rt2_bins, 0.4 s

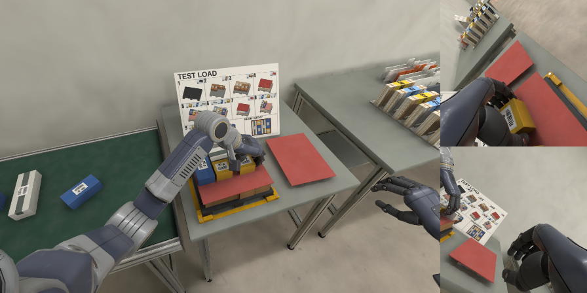R 431 -361 172, 64 30 -71, 64 30 71, 23, tips 15 28 125, 21 65 126, 4 65 125, -12 66 121, -28 67 110. L 544 -24 105, 11 5 -99, -40 91 0, 58, tips 15 -10 124, 21 -82 125, 4 -82 125, -12 -84 122, -27 -85 109. Base. Camera 113 9 644, 68 9 -73, 12 -99 0

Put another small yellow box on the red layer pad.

0 128 128 128 128 128 128 195 128 128 128 128 128 128 128 128 128 128 128 128 128 128 128 127 128 131 151 138 133 104 128 127 128 128 128 128 128 128 128 128 128 128 128 128 128 128 128 128
